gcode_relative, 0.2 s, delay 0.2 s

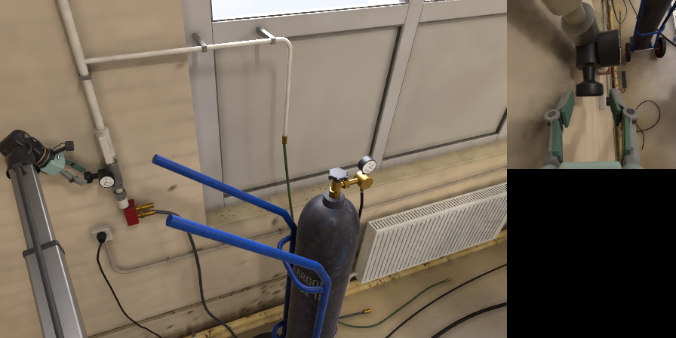R 952 37 1397, 20 -57 -80, -97 0 -24, 50. Base. Camera -173 -208 2151, 76 -27 -60, -33 -94 0

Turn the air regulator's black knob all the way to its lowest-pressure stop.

G91 G1 X-24.3 Y9.9 Z13.5 A0.0 B0.0 C0.0 S72.3
